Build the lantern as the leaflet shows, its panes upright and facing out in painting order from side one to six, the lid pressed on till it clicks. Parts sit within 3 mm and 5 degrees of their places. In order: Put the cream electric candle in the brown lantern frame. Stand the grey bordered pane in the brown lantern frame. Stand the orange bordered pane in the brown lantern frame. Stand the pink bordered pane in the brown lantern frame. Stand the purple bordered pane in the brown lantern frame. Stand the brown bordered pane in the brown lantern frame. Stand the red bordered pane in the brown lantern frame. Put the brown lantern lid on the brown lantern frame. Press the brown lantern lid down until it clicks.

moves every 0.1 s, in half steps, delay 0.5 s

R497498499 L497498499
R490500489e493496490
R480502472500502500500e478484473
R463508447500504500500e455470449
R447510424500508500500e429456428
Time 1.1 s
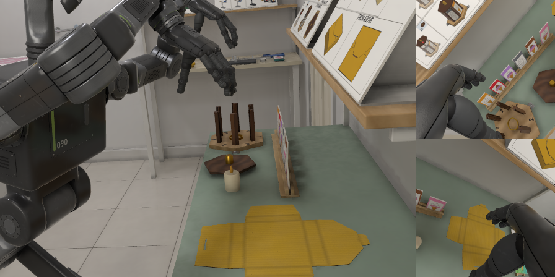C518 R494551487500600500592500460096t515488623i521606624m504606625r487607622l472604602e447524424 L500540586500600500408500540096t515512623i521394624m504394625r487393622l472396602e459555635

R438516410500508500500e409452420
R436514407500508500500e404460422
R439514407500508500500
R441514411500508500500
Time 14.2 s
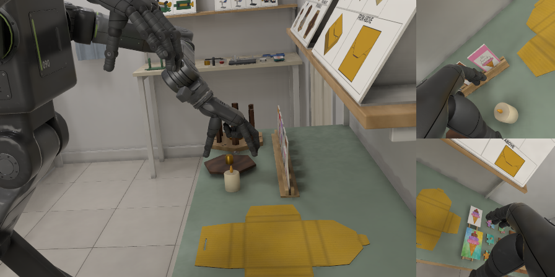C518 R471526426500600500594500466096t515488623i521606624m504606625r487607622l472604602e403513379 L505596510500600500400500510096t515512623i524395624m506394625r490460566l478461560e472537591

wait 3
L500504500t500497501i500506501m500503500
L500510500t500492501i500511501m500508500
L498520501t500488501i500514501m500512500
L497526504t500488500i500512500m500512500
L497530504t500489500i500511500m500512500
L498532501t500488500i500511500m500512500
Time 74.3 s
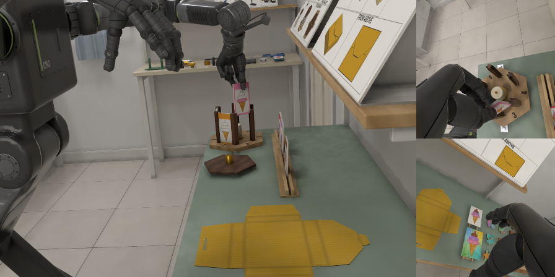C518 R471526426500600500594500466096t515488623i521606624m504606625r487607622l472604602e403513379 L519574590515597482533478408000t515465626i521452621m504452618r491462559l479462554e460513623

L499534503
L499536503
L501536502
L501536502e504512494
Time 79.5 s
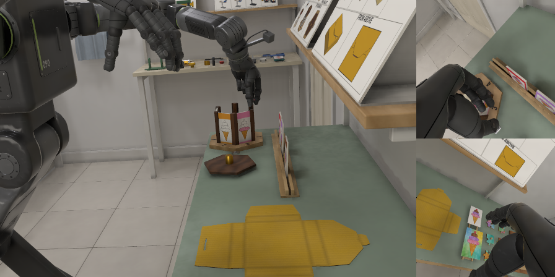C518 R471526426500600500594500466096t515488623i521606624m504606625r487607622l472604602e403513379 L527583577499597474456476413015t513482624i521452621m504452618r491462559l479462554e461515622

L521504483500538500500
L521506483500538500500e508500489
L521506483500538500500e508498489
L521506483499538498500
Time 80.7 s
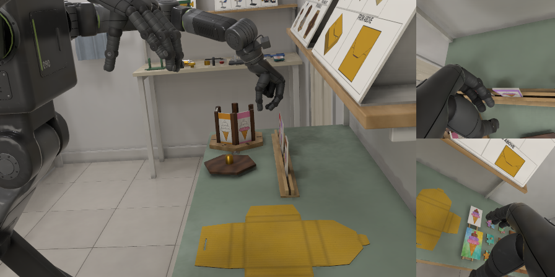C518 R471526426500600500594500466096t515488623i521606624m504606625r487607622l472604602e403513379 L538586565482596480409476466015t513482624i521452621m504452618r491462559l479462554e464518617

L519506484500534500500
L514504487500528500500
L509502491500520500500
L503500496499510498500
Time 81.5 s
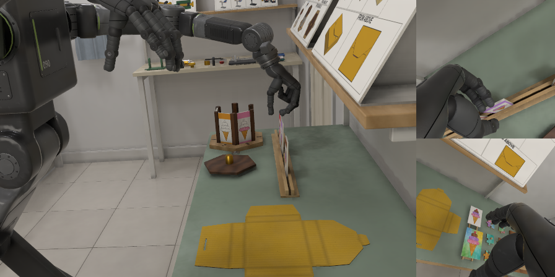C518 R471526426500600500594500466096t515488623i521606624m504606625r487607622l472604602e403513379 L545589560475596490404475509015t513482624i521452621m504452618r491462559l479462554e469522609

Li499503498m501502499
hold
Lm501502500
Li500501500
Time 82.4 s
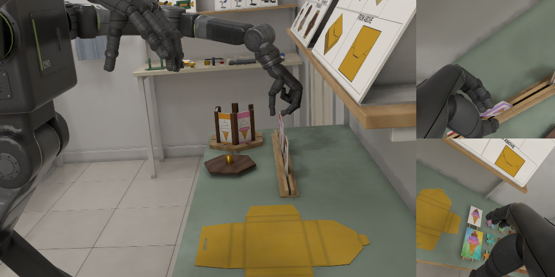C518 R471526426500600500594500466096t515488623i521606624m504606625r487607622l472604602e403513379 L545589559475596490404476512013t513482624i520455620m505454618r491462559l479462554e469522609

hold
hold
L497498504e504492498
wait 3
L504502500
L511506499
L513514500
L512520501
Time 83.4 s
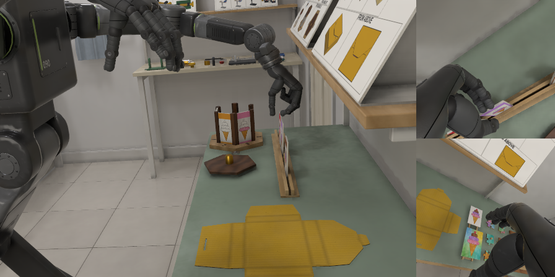C518 R471526426500600500594500466096t515488623i521606624m504606625r487607622l472604602e403513379 L545589560475596490404476512012t513482624i520455620m505454618r491462559l479462554e469521609

L507524501
L501524502
L496522502
L492522502
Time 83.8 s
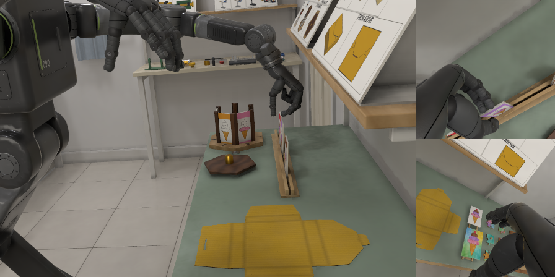C518 R471526426500600500594500466096t515488623i521606624m504606625r487607622l472604602e403513379 L547590559475596490404476512012t513482624i520455620m505454618r491462559l479462554e470522607

L489518501
L487512502
L487504502
L488502503
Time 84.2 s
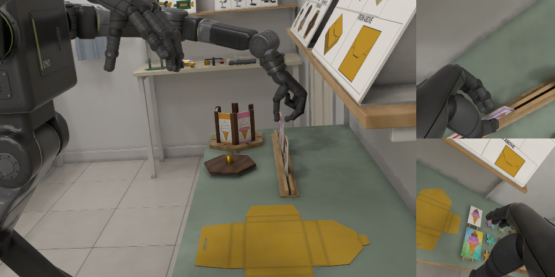C518 R471526426500600500594500466096t515488623i521606624m504606625r487607622l472604602e403513379 L548595559475596490404476512012t513482624i520455620m505454618r491462559l479462554e470525605

hold
L495498503
hold
hold
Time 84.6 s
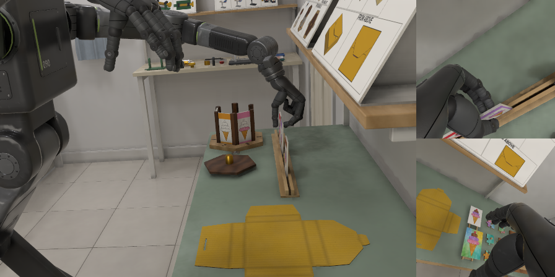C518 R471526426500600500594500466096t515488623i521606624m504606625r487607622l472604602e403513379 L547598559475596490404476512012t513482624i520455620m505454618r491462559l479462554e469526606

hold
Lt499497502
hold
Lt500495501
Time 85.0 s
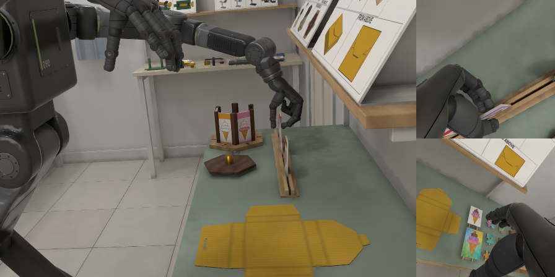C518 R471526426500600500594500466096t515488623i521606624m504606625r487607622l472604602e403513379 L545599560475596490404476512012t513482624i520455620m505454618r491462559l479462554e469526607

Lt501490500
Lt502488499
Lt502489499
Lt502489499
Lt502489498
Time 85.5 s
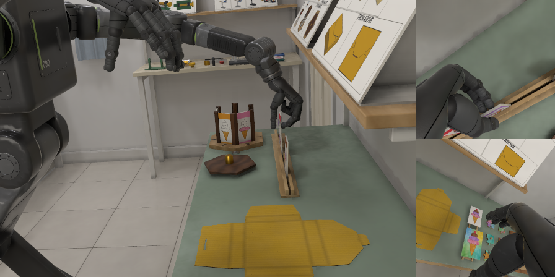C518 R471526426500600500594500466096t515488623i521606624m504606625r487607622l472604602e403513379 L545598560475596490404476512010t513479626i520455620m505454618r491462559l479462554e469526607

Lt502487497i500502499m500500499
Lt502484496i500503498m500501498
Lt502484495i499505497
Lt502483495i499507496m500504497
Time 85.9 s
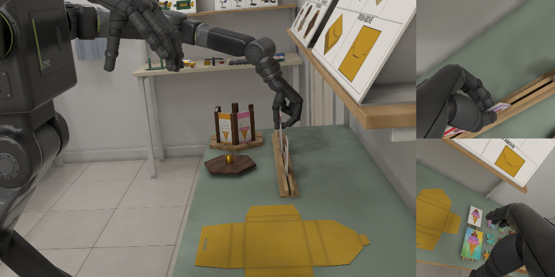C518 R471526426500600500594500466096t515488623i521606624m504606625r487607622l472604602e403513379 L545598560475596490404476512000t514469626i521454620m505454619r491462559l479462554e469526607

Lt502483495i499506497m500505497
L498490501
L498476501
L492454502500504500500
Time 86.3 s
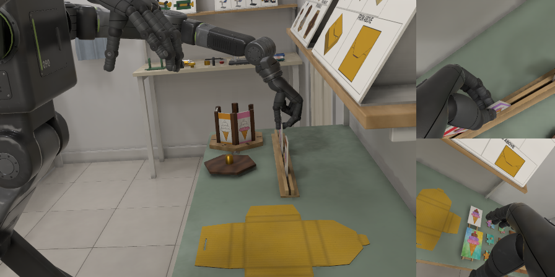C518 R471526426500600500594500466096t515488623i521606624m504606625r487607622l472604602e403513379 L545598560475596490404476512000t515466626i521452620m505452619r491462559l479462554e469526607

L481438503500512500500
L466430503500522500500
L453432503498530501500e480466541
L444438503498538501500
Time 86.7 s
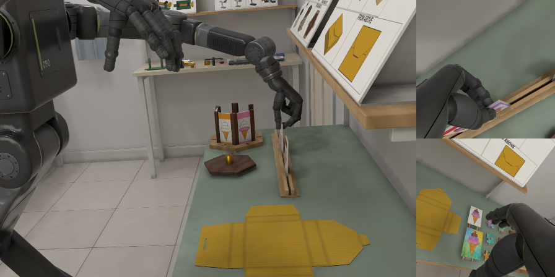C518 R471526426500600500594500466096t515488623i521606624m504606625r487607622l472604602e403513379 L545597560475596490404476512000t514465626i520452620m505452618r491462559l479462554e469526608

L440440500498542501500
L442442500498542501500
L444442499499540503500
L448448503499540503500
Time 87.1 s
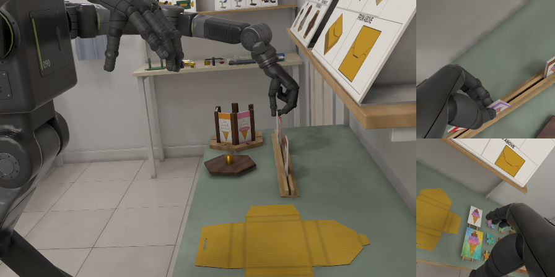C518 R471526426500600500594500466096t515488623i521606624m504606625r487607622l472604602e403513379 L540585560474596493406476523000t515465626i520452621m505452618r491462559l479462554e466520614

L456456506498542501500
L468470511498542501500
L476484514499540503500
L484492517499540503500
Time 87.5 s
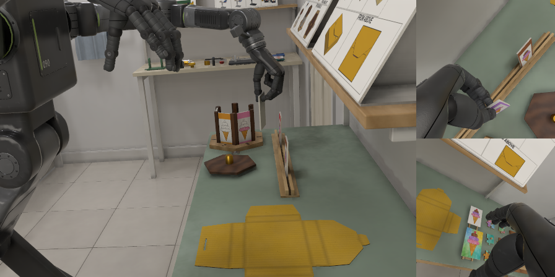C518 R471526426500600500594500466096t515488623i521606624m504606625r487607622l472604602e403513379 L529575560473596500415476548000t515465626i520452621m505452618r491462559l479462554e461516621

L486494516499540503500e500498500
L486492518498542501500
L486492516500542500500
L484492517500542500500
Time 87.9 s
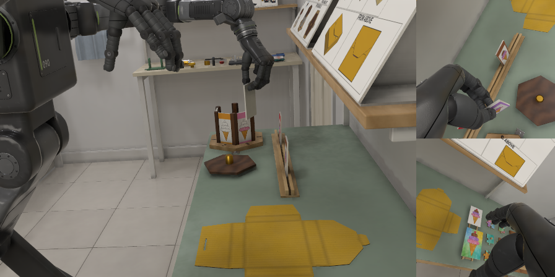C518 R471526426500600500594500466096t515488623i521606624m504606625r487607622l472604602e403513379 L523568562473596507431476569000t515465626i520452621m505452618r491462559l479462554e459515624

L484492517501540502500
L485492519501540502500
L486492518501540502500
L486494516500540500500
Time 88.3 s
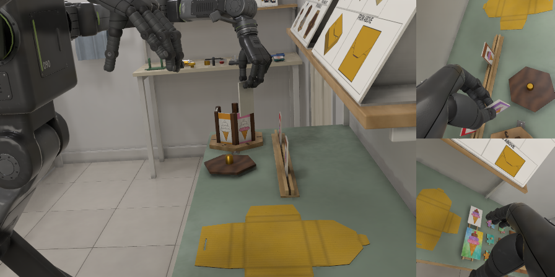C518 R471526426500600500594500466096t515488623i521606624m504606625r487607622l472604602e403513379 L521567566475596513452476585000t515465626i520452621m505452618r491462559l479462554e459515624

L486492516498542501500
L484492517498540501500e505494496
L485490519501542502500
L485490519501540502500
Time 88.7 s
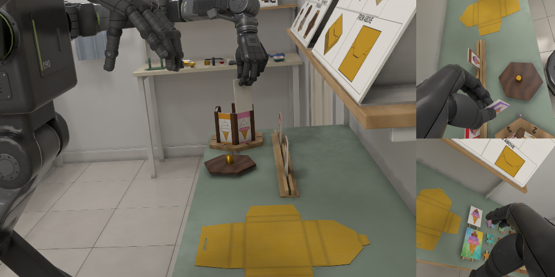C518 R471526426500600500594500466096t515488623i521606624m504606625r487607622l472604602e403513379 L518566569479596520476475594000t515465626i520452621m505452618r491462559l479462554e460516623

L485492519501542502500
L487494520500540500500
L490496521500540500500
L493496521500540500500
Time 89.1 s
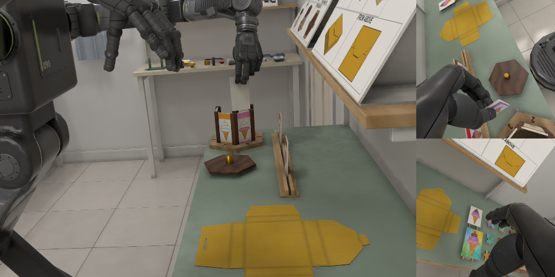C518 R471526426500600500594500466096t515488623i521606624m504606625r487607622l472604602e403514379 L516565573485596524502476597000t515465626i520452621m505452618r491462559l479462554e461515622

L496496524500542500500
L499498525500540500500
L502498526500540500500e508490489
L502498526500540500500
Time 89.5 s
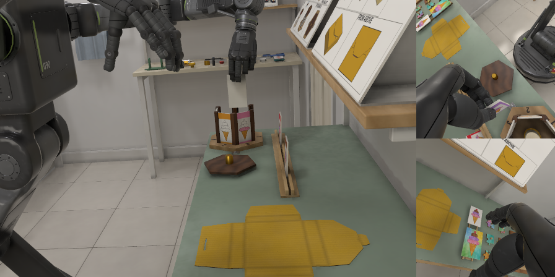C518 R471526426500600500594500466096t515488623i521606624m504606625r487607622l472604602e403514379 L514564576491596527528476593000t515465626i520452621m505452618r491462559l479462554e462515621

L502496528500540500500
L502498526501542502500
L502498526500542500500
L502498526500542500500
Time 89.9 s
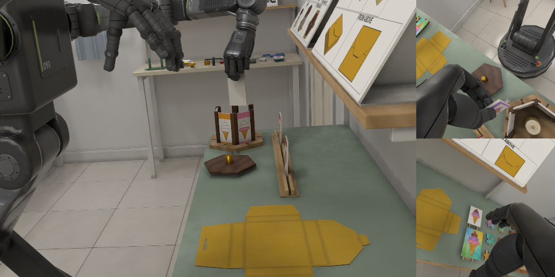C518 R471526426500600500594500466096t515488623i521606624m504606625r487607622l472604602e403514379 L514564581499596528551476582000t515465626i520452621m505452618r491462559l479462554e463515619

L501498529502540499500e503490496
L501498529502540499500e503482496
L502498528502540499500e503476496
L506500526500540500500e501484497
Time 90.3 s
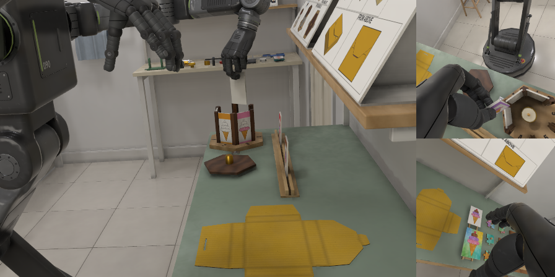C518 R471526426500600500594500466096t515488623i521606624m504606625r487607622l472604602e403513379 L515564585506596528572477565000t515465626i520452621m505452618r491462559l479462554e464514617

L511500523500540500500e504484494
Re504502500 L516500523500540500500e505484488
L518500522500540500500e507484488
L518502522500542500500
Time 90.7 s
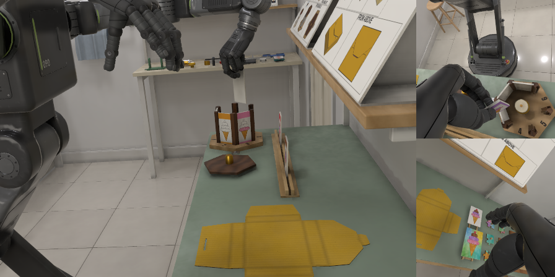C518 R471526426500600500594500466096t515488623i521606624m504606625r487607622l472604602e402512379 L516564590514596525586476544000t515465626i520452621m505452618r491462559l479462554e464511617

L518506522500542500500
L520504523500540500500
L520504522502538499500
L518502518502534499500
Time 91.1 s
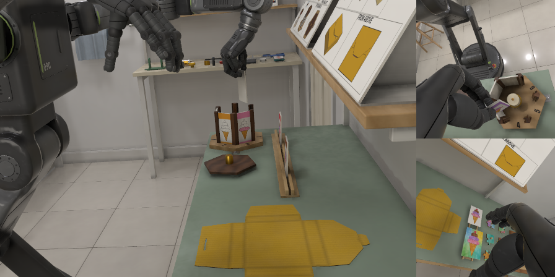C518 R472526426500600500594500466096t515488623i521606624m504606625r487607622l472604602e403513379 L520564595520596521595476520000t515465626i520452621m505452618r491462559l479462554e465508615

L513500514500526500500
L508498507500516500500
hold
hold
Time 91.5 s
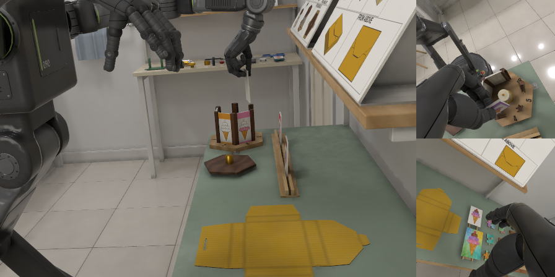C518 R471526426500600500594500466096t515488623i521606624m504606625r487607622l472604602e403513379 L524565598524596515597476495000t515465626i520452621m505452618r491462559l479462554e466508614

L498498501
hold
hold
L498500501
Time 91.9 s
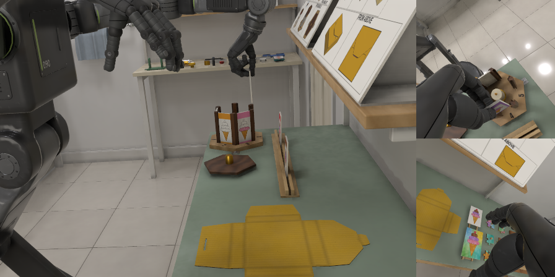C518 R471526426500600500594500466096t515488623i521606624m504606625r487607622l472604602e403513379 L526566600526596512596476482000t515465626i520452621m505452618r491462559l479462554e467508613

L498504501
L498508501
L499510503501500502500
L499510503
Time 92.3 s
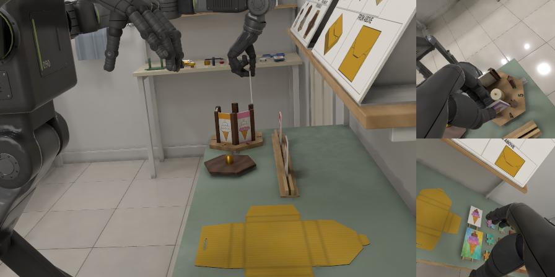C518 R471526426500600500594500466096t515488623i521606624m504606625r487607622l472604602e403513379 L526566600526596512596476482000t515465626i520452621m505452618r491462559l479462554e467508613

L499510503501500502500
L496508502
L496504502
L496502502
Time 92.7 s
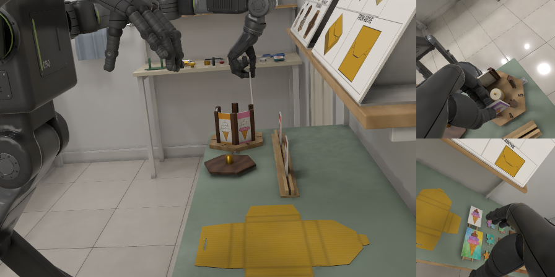C518 R471526426500600500594500466096t515488623i521606624m504606625r487607622l472604602e403513379 L526567600526596512596477482000t515465626i520452621m505452618r491462559l479462554e467509613

hold
hold
hold
hold
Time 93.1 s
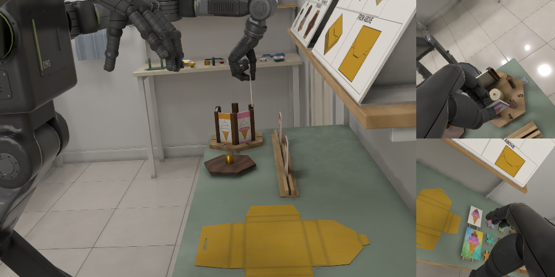C518 R471526426500600500594500466096t515488623i521606624m504606625r487607622l472604602e403513379 L526569600525596513596478482000t515465626i520452621m505452618r491462559l479462554e467510613

L498500501
L498502501501500502500
L498506501
L498506501
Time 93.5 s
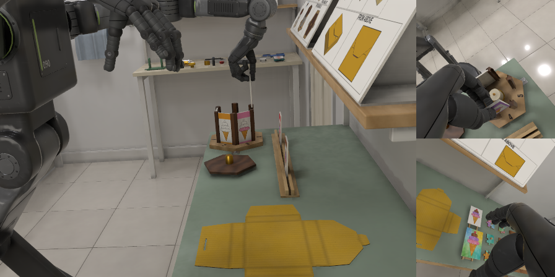C518 R471526426500600500594500466096t515488623i521606624m504606625r487607622l472604602e403513379 L526569600525596513596478482000t515465626i520452621m505452618r491462559l479462554e467510613

L497508499
L497508499
L496508500
L498506501
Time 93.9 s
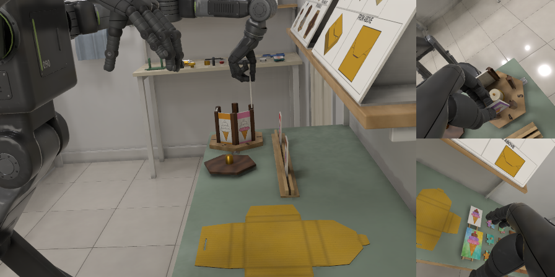C518 R471526426500600500594500466096t515488623i521606624m504606625r487607622l472604602e403513379 L526570600524596513596478482000t515465626i520452621m505452618r491462559l479462554e468510612

L498502501
hold
hold
L498502501499500498500
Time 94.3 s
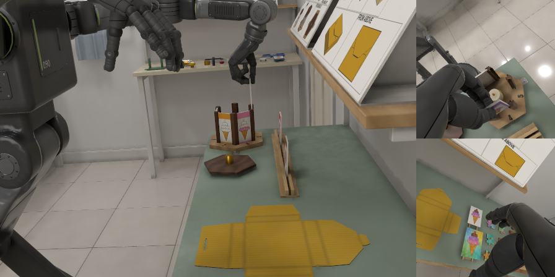C518 R471526426500600500594500466096t515488623i521606624m504606625r487607622l472604602e403513379 L526572600524596513596479482000t515465626i520452621m505452618r491462559l479462554e468511612

L498508501
L498518501
L498524501
L498530501
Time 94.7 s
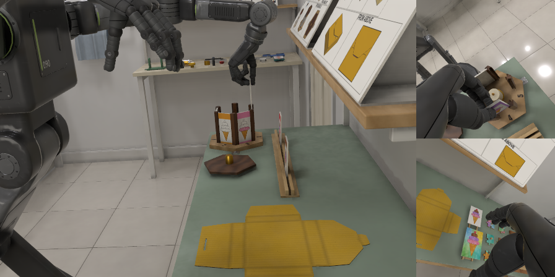C518 R471526426500600500594500466096t515488623i521606624m504606625r487607622l472604602e403513379 L526573600524596513596479482000t515465626i520452621m505452618r491462559l479462554e468512612

L499532498e504510494
L499534498e504510494
L500534500
L501536502
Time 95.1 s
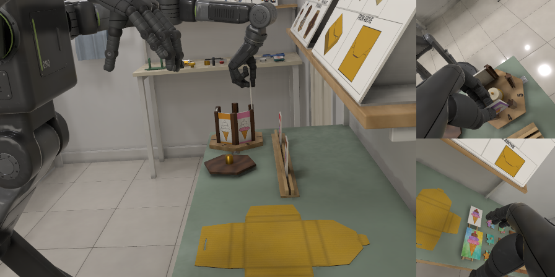C518 R471526426500600500594500466096t515488623i521606624m504606625r487607622l472604602e403513379 L526576600525596513596478482000t515465626i520452621m505452618r491462559l479462554e468513612

L501536502
L500534500t500492498m500503500
L500534500t501488496m500504500
L500532500t501485495
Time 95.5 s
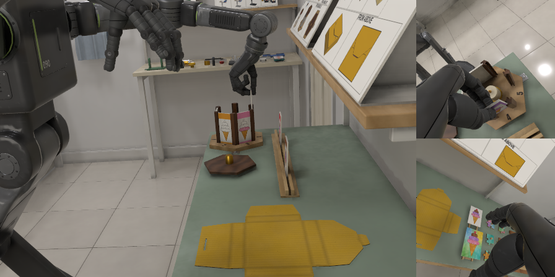C518 R471526426500600500594500466096t515488623i521606624m504606625r487607622l472604602e403513379 L526582600524596513596478482000t515465626i520452621m505452618r491462559l479462554e468515611

L499530503t502483494m501505498
L499526503t502482494m501506497
L499520503m501506496
L498514501
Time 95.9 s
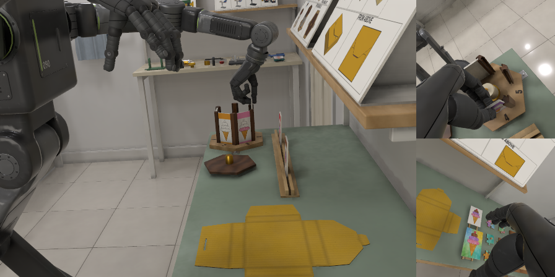C518 R471526426500600500594500466096t515488623i521606624m504606625r487607622l472604602e403513379 L526589600524596513596478482000t514466626i520452621m504452619r491462559l479462554e469519610

L498510501
L498506501
L500504500
hold
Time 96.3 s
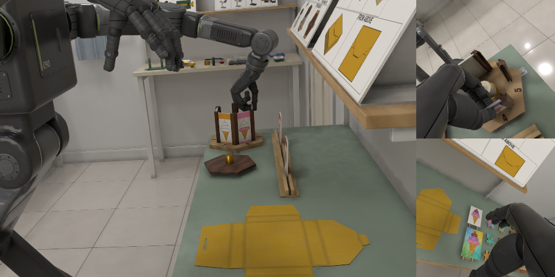C518 R471526426500600500594500466096t515488623i521606624m504606625r487607622l472604602e403513379 L526594600524596513596478482000t515465625i520452621m506452620r491462559l479462554e469522609

hold
hold
Lt500506500i500501500m500501500
Lt501506500i500501500m500501500
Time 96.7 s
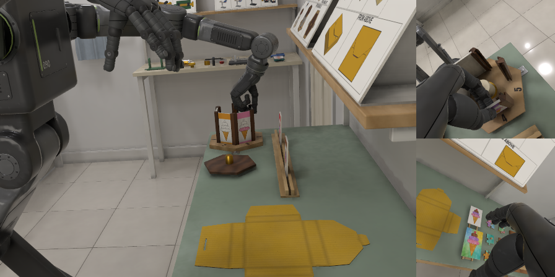C518 R471526426500600500594500466096t515488623i521606624m504606625r487607622l472604602e403513379 L526596600525596513596478482000t515465625i520452620m507451620r491462559l479462554e469523609

Lt502505499i500501500m500500501
Lt501507500i500500499m500500499
L501500502t499509500
Lt497511500m500501499
Lt497511500m500501500
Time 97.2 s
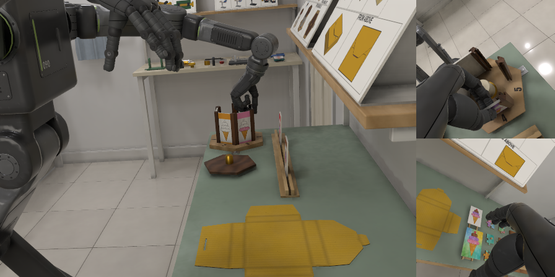C518 R471526426500600500594500466096t515488623i521606624m504606625r487607622l472604602e403513379 L526596600525596513596478482002t515469625i520452621m507451620r491462559l479462554e469523608

Lt498509499
hold
hold
Lt499500500
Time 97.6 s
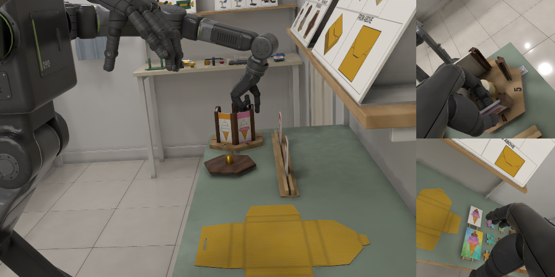C518 R471526426500600500594500466096t515488623i521606624m504606625r487607622l472604602e403513379 L526596600525596513596478482012t515478625i520452620m507450620r491462559l479462554e469523608

Lt500499500
hold
L496498502
L489496501
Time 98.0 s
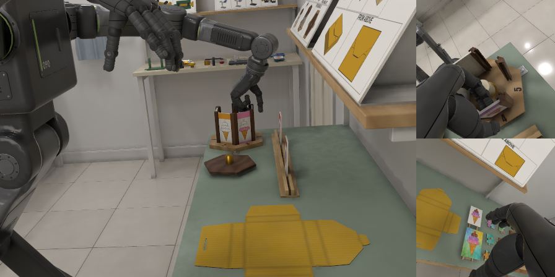C518 R471526426500600500594500466096t515488623i521606624m504606625r487607622l472604602e403513379 L526596600525596513596478482020t513486624i520452620m507450621r491462559l479462554e469523608

L487486502
L492470502t500499500
L496450500500498500500t500497500e496470511
L495434498500496500500
L489440492498486501500t500497500
L489460481497474499500t500498500
L487484473495464498500
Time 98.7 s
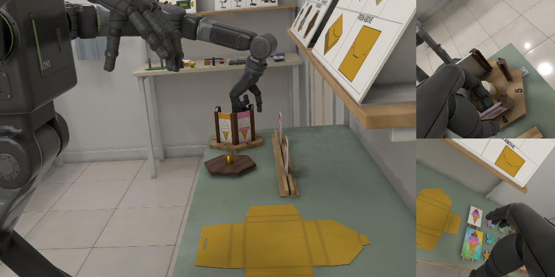C518 R471526426500600500594500466096t515488623i521606624m504606625r487607622l472604602e403513379 L524595600525596513596478482019t513486624i520453620m507451620r491462559l479462554e468522611

L489492468495460498500
L489494468495458498500
L489494470495458498500
L488494470495458498500
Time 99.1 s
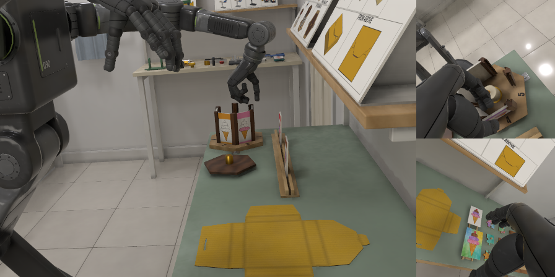C518 R471526426500600500594500466096t515488623i521606624m504606625r487607622l472604602e403513379 L523585599524596514597477488016t513483624i520453620m507451620r491462559l479462554e467516613

L488492470495460498500e495498507
L486492471495460498500e493496512
L488492470494458496500e490496516
L488496470494458496500
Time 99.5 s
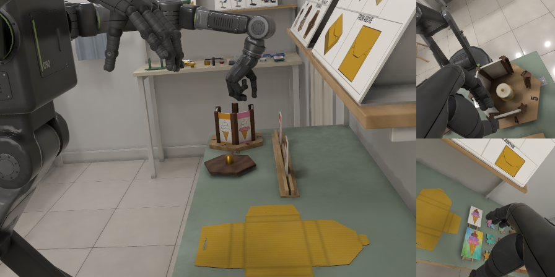C518 R471526426500600500594500466096t515488623i521606624m504606625r487607622l472604602e403513379 L521583593521596517596476513015t513482624i520453620m507451620r491462559l479462554e467517613

L493492468496458497500
L494496465496460497500
L498498463498460496500
L500498464498460496500
